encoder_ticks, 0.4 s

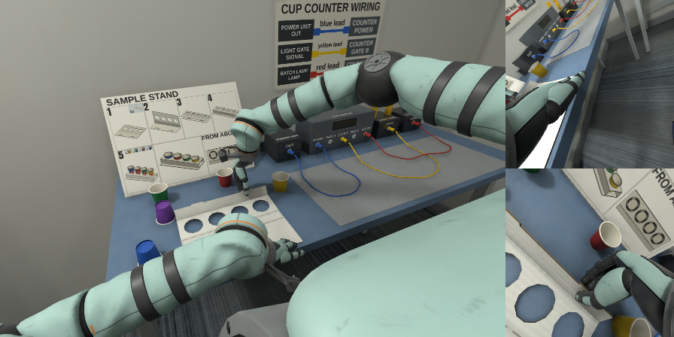R joints 108 18 -115 56 -88 61 -140, 600 4 29, -35 -1 -94, 94 1 -35, 13, tips 13 26 105, 18 52 105, 3 52 106. L joints 47 45 -62 135 59 -85 72, 330 32 -4, -11 -5 -99, -69 72 4, 25, tips 46 -87 62, 22 -120 81, 4 -129 85. Torso joints 212. Base. Camera 53 185 444, 80 -31 -51, -38 -93 -4
3278,2254,736,2684,1047,2737,456,13,13,26,105,18,52,105,3,52,106,2584,2556,1339,3580,2717,1083,2862,25,46,-87,62,22,-120,81,4,-129,85,212,0,0,2048

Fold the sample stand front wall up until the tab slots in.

3253,2223,752,2592,1082,2792,358,11,13,28,104,18,52,105,3,52,106,2593,2551,1334,3566,2742,1072,2866,9,47,-88,63,22,-120,81,2,-117,97,212,0,0,2048
